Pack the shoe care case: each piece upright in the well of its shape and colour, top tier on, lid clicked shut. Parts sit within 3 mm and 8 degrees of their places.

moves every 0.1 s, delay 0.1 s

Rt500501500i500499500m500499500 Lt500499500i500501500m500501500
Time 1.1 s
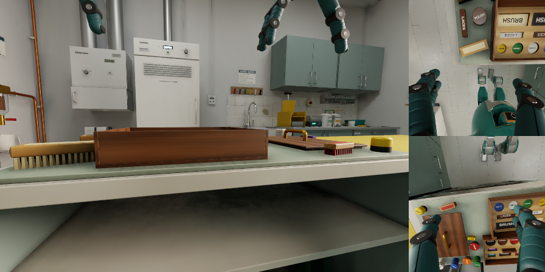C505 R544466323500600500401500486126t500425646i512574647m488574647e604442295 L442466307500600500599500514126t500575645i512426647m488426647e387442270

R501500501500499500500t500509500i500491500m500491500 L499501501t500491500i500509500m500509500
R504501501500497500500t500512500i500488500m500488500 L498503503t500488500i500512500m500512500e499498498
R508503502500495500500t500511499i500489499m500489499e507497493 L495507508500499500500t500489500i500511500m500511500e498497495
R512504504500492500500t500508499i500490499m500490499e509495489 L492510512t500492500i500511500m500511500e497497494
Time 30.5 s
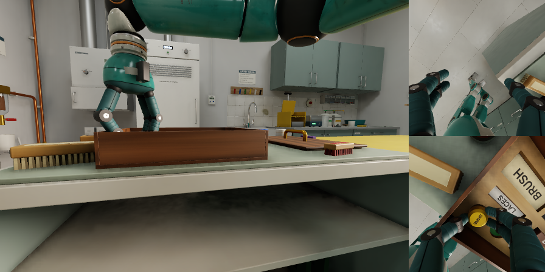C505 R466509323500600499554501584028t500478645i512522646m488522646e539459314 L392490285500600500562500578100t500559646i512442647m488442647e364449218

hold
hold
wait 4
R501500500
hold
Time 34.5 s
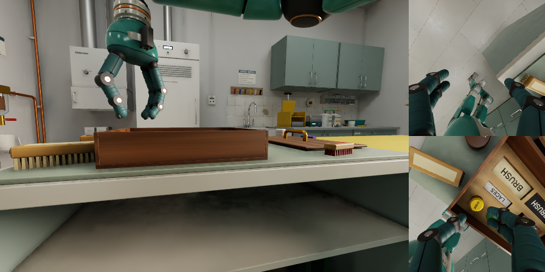C505 R470494323500600499560501580037t500472646i512526646m488526646e544451313 L391490285500600500562500578100t500559646i512442647m488442647e364449218

R523497502500517500500
R525498501500517499500
R525498501500517499500
R525499500500517500500
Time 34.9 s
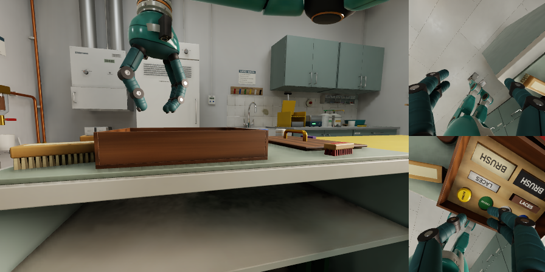C505 R480492324500600500579500561037t500472646i512526646m488526646e554450313 L391490285500600500562500578100t500559646i512442647m488442647e364449218

R526499500500517500500
R527499501500518500500
R526499500500518500500
R526499500499517500500
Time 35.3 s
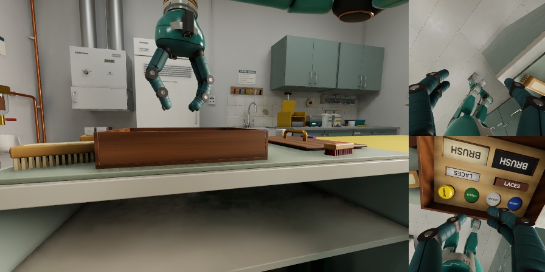C505 R492492324499600500593501537037t500472646i512526646m488526646e566449313 L391490285500600500562500578100t500559646i512442647m488442647e364449218

R525499500499517499500
R524499501500517499500
R524499501500517500500e523495493
R525499500500517500500
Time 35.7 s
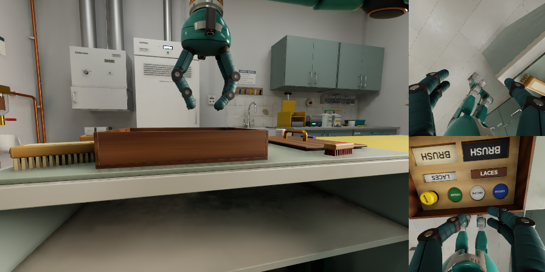C505 R503491324500600500599500512037t500472646i512526646m488526646e577448311 L391490285500600500562500578100t500559646i512442647m488442647e364450218

R525499500500517500500
R525500500500517500500
R525500500500517500500
R526499500500517499500
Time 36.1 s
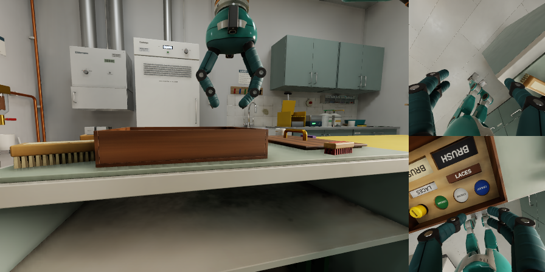C505 R514491324499600501599501485037t500472646i512526646m488526646e587447307 L391490286500600500562500578100t500559646i512442647m488442647e364449218

R526498500500517499500
R525498501500517500500
R525499501500517500500
R526500500499517500500
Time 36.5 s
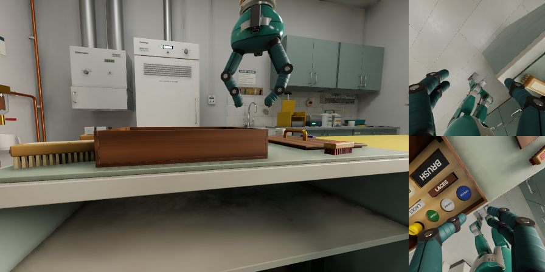C505 R526490324500600501592501460037t500472646i512526646m488526646e597447302 L391490286500600500562500578100t500559646i512442647m488442647e364449218

R525500500499517500500
R521500500500515500500e517497487
R517500500500512500500
R513499500500509499500
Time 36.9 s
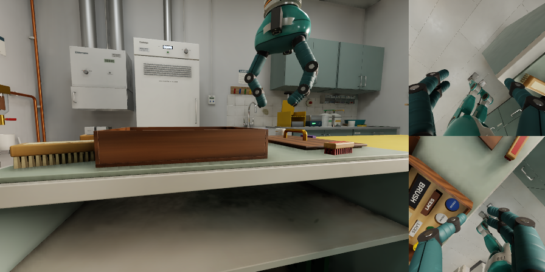C505 R536490324499600501579501439037t500472646i512526646m488526646e605446296 L391490286500600500562500578100t500559646i512442647m488442647e364449218

R509499501500506499500
R505499501500503500500
R502500500500501500500
hold
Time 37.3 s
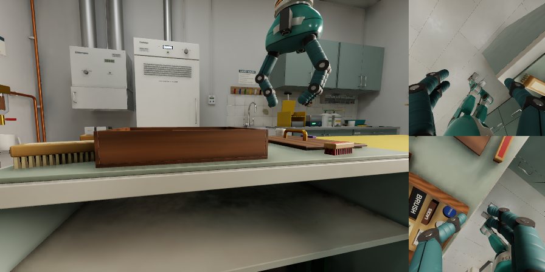C505 R539490324500600500574500433037t500472646i512526646m488526646e606446295 L391490286500600500562500578100t500559646i512442647m488442647e364449218

hold
B501500498
B507502489
B515505477
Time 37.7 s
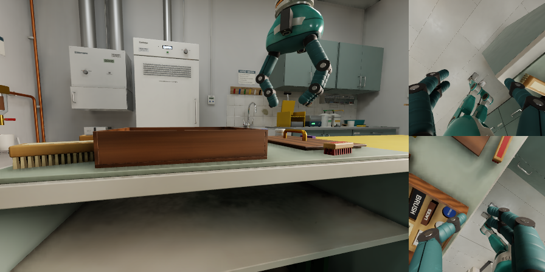C505 R540490324500600501574501432037t500472646i512526646m488526646e607446295 L392490287500600500563500578100t500559646i512442647m488442647e364449221

B519506472
B514504480
R500500500
B500500499
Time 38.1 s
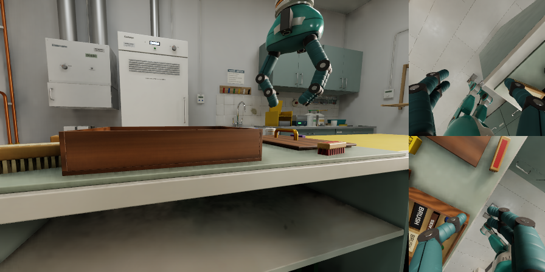C505 R540490324500600500574500433037t500472646i512526646m488526646e607446294 L392490286500600499563500578100t500559646i512442647m488442647e365449218

B500500499
B502500497
B503501495
B504502493
